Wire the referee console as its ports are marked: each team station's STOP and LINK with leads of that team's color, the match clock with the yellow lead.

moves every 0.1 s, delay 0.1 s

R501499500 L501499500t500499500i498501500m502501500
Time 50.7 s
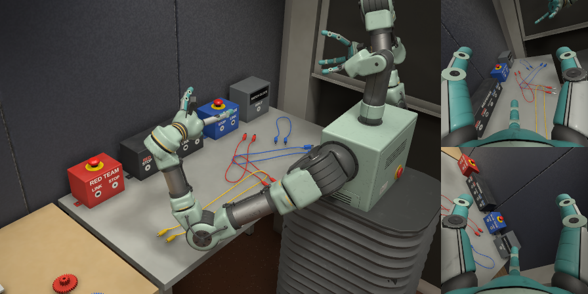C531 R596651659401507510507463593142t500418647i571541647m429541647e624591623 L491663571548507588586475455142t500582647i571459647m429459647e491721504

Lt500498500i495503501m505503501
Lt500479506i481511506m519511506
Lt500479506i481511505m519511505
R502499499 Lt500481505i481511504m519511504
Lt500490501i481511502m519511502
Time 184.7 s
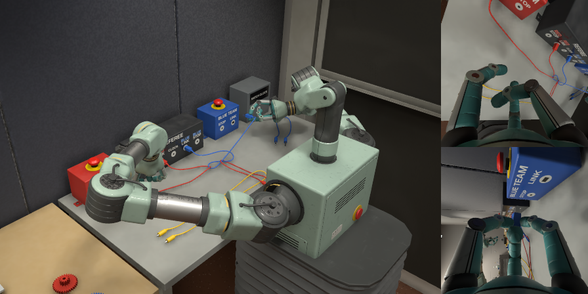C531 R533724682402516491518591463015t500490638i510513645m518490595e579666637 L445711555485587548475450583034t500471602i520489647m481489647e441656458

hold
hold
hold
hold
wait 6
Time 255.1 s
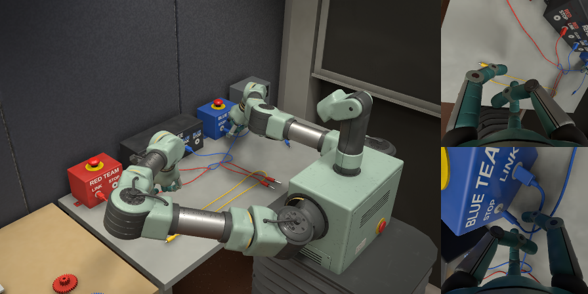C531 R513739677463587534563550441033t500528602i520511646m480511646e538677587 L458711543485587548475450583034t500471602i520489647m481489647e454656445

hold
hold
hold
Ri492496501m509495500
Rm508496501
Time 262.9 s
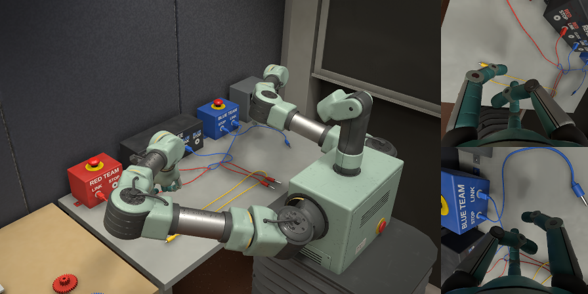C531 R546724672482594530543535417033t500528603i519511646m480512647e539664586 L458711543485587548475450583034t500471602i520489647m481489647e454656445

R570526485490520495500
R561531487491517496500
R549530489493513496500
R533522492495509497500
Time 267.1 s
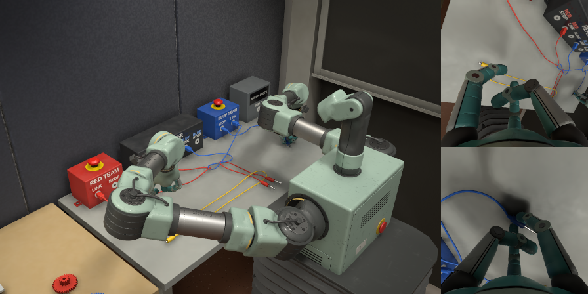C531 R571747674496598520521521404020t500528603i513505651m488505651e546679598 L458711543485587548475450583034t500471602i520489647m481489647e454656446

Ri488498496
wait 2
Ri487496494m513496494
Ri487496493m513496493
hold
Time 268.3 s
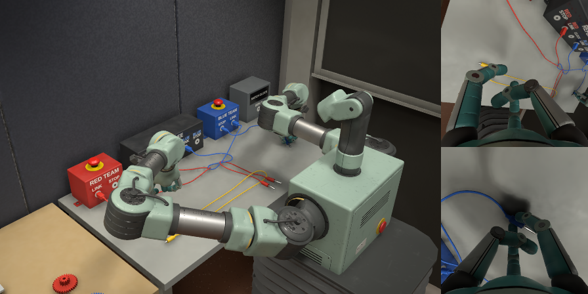C531 R571747674496598520521521404019t500528603i512503649m488503650e546679599 L458711543485587548475450583034t500471602i520489647m481489647e454656446

hold
hold
R501496500
R501488500
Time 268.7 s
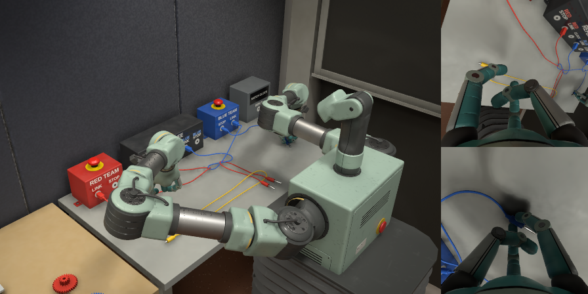C531 R571747674496598520521521404019t500528603i512503649m488503650e546679598 L458711543485587548475450583034t500471602i520489647m481489647e454656446

R498478499500503500500
R496468497500507500500
R491466493500517500500
R489468491500527500500
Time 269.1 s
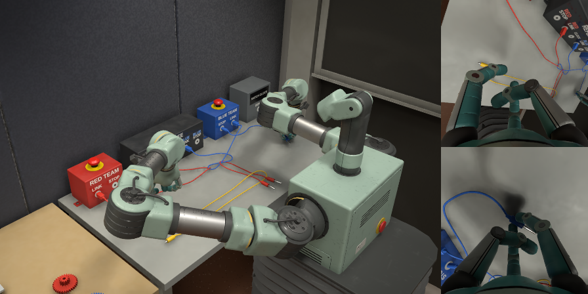C531 R570740674497598520515521403020t500528603i512504650m488503650e545675597 L458711543485587548475450583034t500471602i520489647m481489647e454656445

R485472490500535500500
R483474490500539500500
R480478489500540500500e488504484
R480481488500541500500
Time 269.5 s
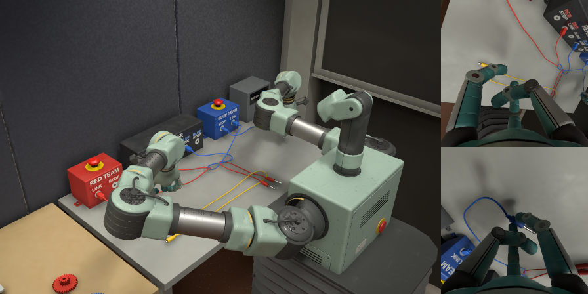C531 R565732671505598520478521405020t500528603i512504650m488504650e541675592 L458711543485587548475450583034t500471602i520489647m481489647e454656445

R480485488500541500500
R483489489500541500500
R483493489500541500500
R483496490500541500500
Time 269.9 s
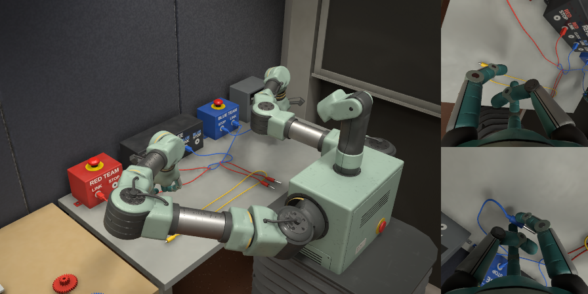C531 R560729667513598516441521422020t500528603i512504650m488504650e539678589 L458711543485587548475450583034t500471602i520489647m481489647e454656445

R483497490500541500500
R482499490500541500500
R483499490500541500500
R483501490500541500500
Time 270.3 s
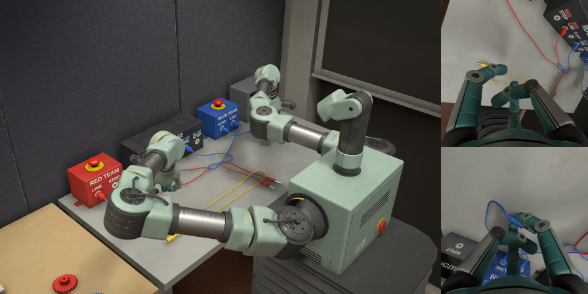C531 R554728664519598510414521454020t500528603i512504650m488504650e539681589 L458711543485587548475450583034t500471602i520489647m481489647e454656445

R484502490500541500500
R484504490500540500500
R483508489500540501500
R482511489500540501500
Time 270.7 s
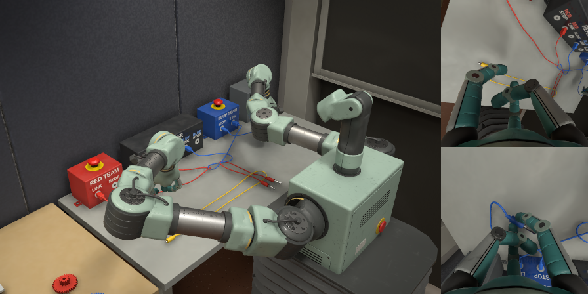C531 R549729661521598501402521494020t500528603i512504650m488504650e540684590 L458711543485587548475450583034t500471602i520489647m481489647e454656445

R481515489500541501500
R482518489500541500500
R485520490500540500500
R487521491500537500500
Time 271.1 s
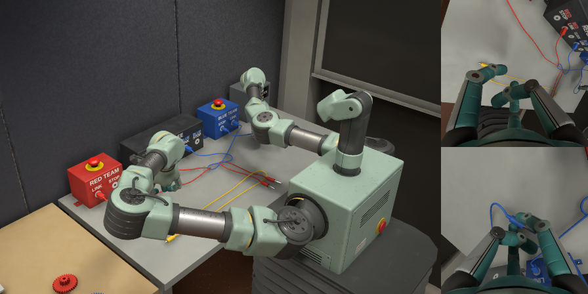C531 R542735657520598493409521535020t500528603i512504650m488504650e542688593 L458711543485587548475450583034t500471602i520489647m481489647e454656445

R490526493500527500500
R493530494500516501500
R497529496e504519502
R499524497
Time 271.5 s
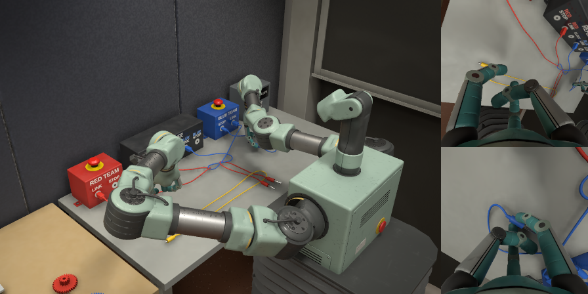C531 R540743655517598488420521556020t500528603i512504650m488504650e543695594 L458711543485587548475450583034t500471602i520489647m481489647e454656445

R500516499
R500511499
hold
hold
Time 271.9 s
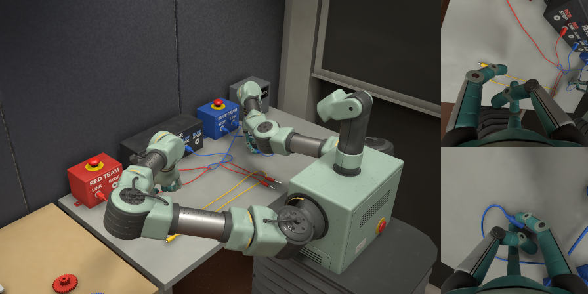C531 R539747655517598488420521556019t500528603i512503649m488503650e543697593 L458711543485587548475450583034t500471602i520489647m481489647e454656445

hold
hold
hold
R502502499i508504501m493504501
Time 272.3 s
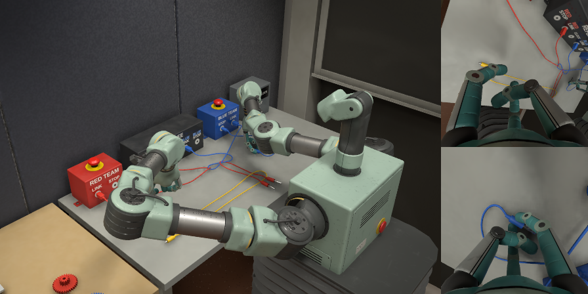C531 R539747655517598489420520556019t500528603i512503649m488503650e544697593 L458711543485587548475450583034t500471602i520489647m481489647e454656446

Rt500500499i508505500m492505500
Rt500500498
Ri508507500m492506500
Ri511509502m488508502
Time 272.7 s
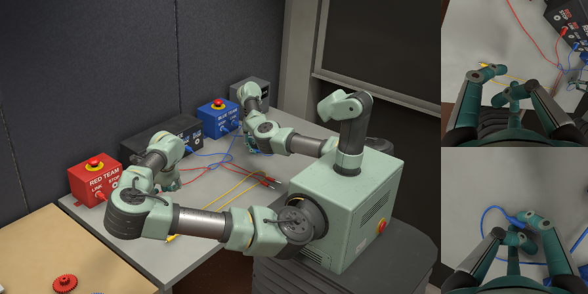C531 R539748655517598488420520556026t500528601i517505648m484505648e544697593 L458711543485587548475450583034t500471602i520489647m481489647e454656446

Ri512510504m486509504
hold
hold
hold
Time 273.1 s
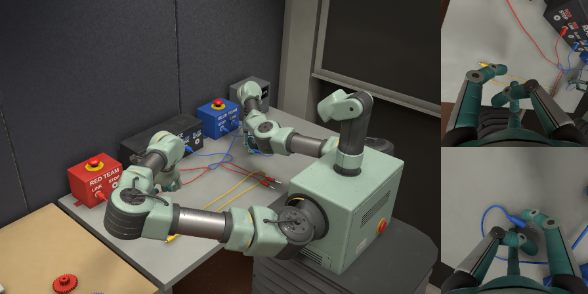C531 R539747655517598489420520556035t500528601i522510649m477509650e543697593 L458711543485587548475450583034t500471602i520489647m481489647e454656446

hold
R503496498
R505488496
R510475495
R515465495500498500500t500500502i491493499m510494499
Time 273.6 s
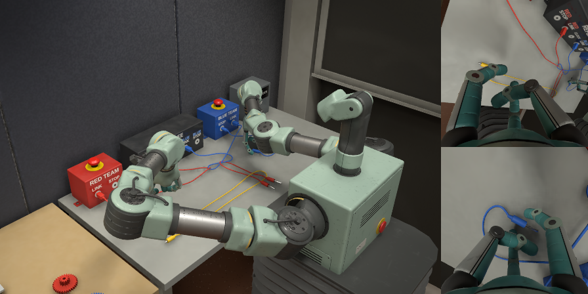C531 R540745655517598488420521556045t500528601i528514651m471513652e542696592 L457711543485587548475450583034t500471602i520489647m481489647e454656446

R517465496500489501500i491494497m510496497
R515473497499479502500i493497496m508498496
R510485499499479502500i499502497m501502497
Ri501502498m500502498
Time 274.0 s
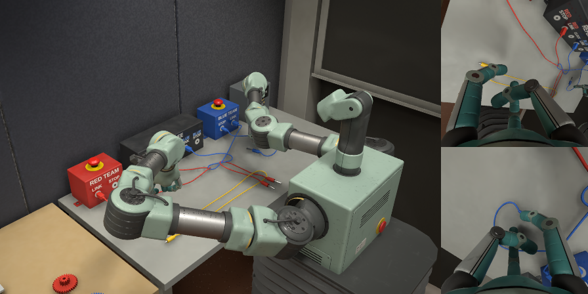C531 R544736654517598490412519543031t500528603i519510648m481510648e540689590 L458711543485587548475450583034t500471602i520489647m481489647e454656445

Ri501502499
Rm500501499
hold
hold
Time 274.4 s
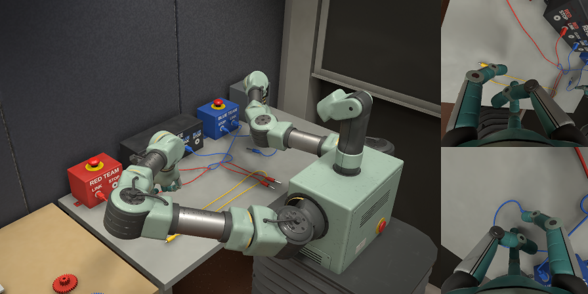C531 R545736654517598491410519538033t500528603i520511647m480511647e540689590 L458711543485587548475450583034t500471602i520489647m481489647e454656445

R503497500500494501500
R505496501500488502500
R508493502500478503500
R511492503499471503500
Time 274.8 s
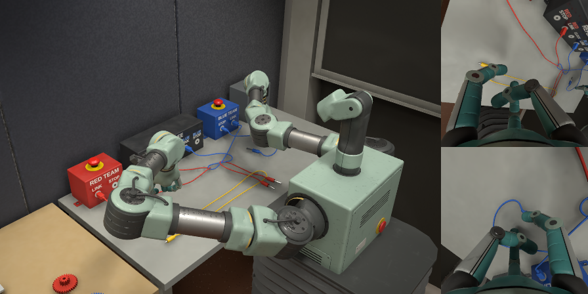C531 R545735654516598493406518529033t500528603i520511647m480511647e539688589 L458711543485587548475450583034t500471602i520489647m481489647e454656445

R512490503499465504500
R513489504499463504500
R514489504499462505500
R514489504499462505500
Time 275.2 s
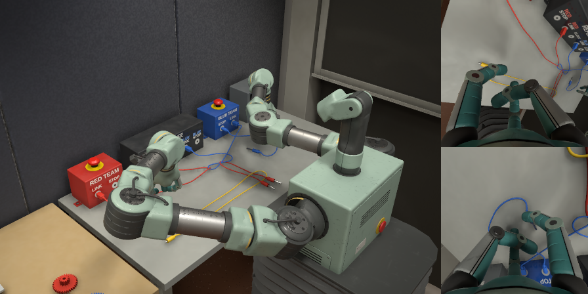C531 R549732656514599497401514492033t500528603i520512647m480511647e538684588 L458711543485587548475450583034t500471602i520489647m481489647e454656445

R514489504499462505500
R513490504500462504500
R513490504500462504500
R513491505500462504500
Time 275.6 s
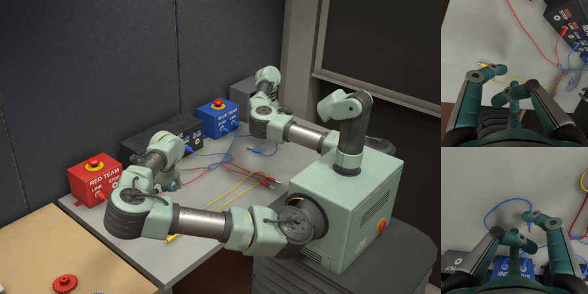C531 R552730657509600501412509454033t500528603i520512647m480511647e538678587 L458711543485587548475450583034t500471602i520489647m481489647e454656445

R514491505499461504500
R514492506499461505500
R514493505502462504500
R513494505505462504500
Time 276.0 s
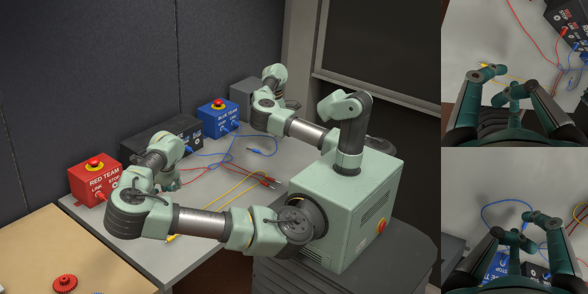C531 R556727659503600503437505423033t500528603i520512647m480511647e539672589 L458711543485587548475450583034t500471602i520489647m481489647e454656445

R513495505508463503500e500484496
R512495505510463502500
R512496505512464502500
R512496505513464502500
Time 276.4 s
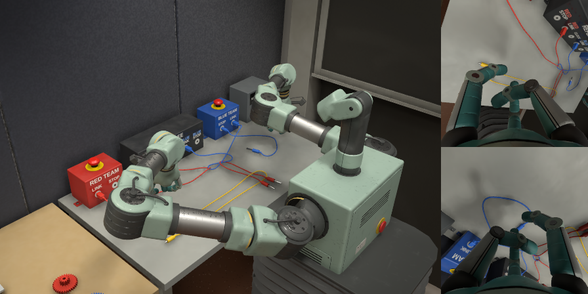C531 R559726661497599513471511405033t500528603i520512647m480511647e539667587 L458711543485587548475450583034t500471602i520489647m481489647e454656445

R512497505513464503500
R512498505513464503500
R512499506513464503500
R512499506513464503500
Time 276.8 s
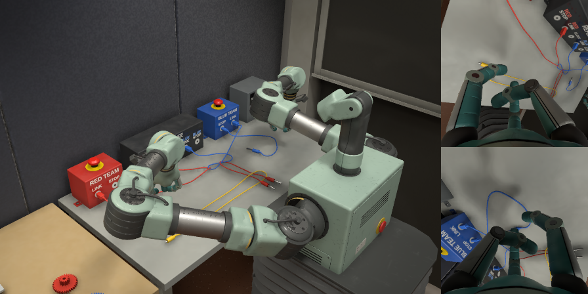C531 R562726663487596523507524403033t500528603i520512647m480511647e540662586 L458711543485587548475450583034t500471602i520489647m481489647e454656445

R512499507513464503500
R513499507514463503500
R513499507514463503500
R513499507514463503500
